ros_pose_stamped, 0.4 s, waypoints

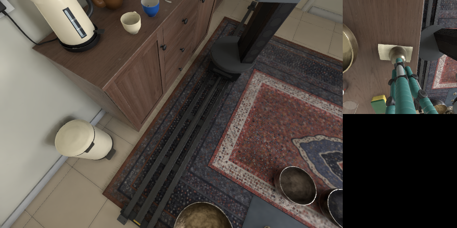R 342 -312 921, 0 0 -100, -97 -24 0, 21. Base. Camera 548 1077 1297, 1 -37 -93, -100 -5 0
pose: {position: {x: 0.3424, y: -0.3122, z: 0.9208}, orientation: {x: -0.787, y: 0.617, z: -0.001, w: 0.001}}
gripper: {position: 0.0213}
base: {forward: 0.0000, left: 0.0000, turn_left: 0.000}

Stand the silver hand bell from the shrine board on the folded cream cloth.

pose: {position: {x: 0.3318, y: -0.3004, z: 0.9191}, orientation: {x: -0.787, y: 0.617, z: 0.000, w: 0.001}}
gripper: {position: 0.0000}
base: {forward: 0.0001, left: 0.0002, turn_left: 0.000}
